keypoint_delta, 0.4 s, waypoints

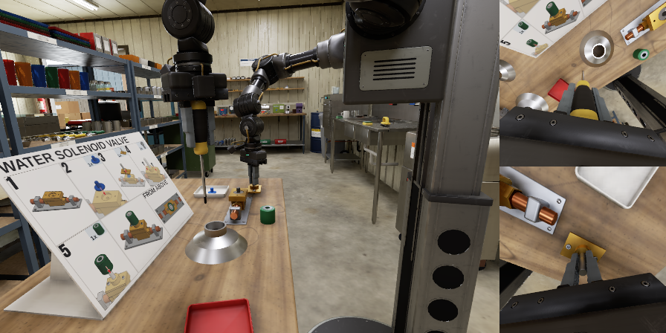R 6 291 977, 0 100 0, -58 0 81, 14. L -97 65 504, 2 100 -1, 82 -1 58, 29. Camera 336, -1 23 97, 100 3 0

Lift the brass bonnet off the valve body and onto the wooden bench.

R500509501492501510507501488 L500500500477500483524499516
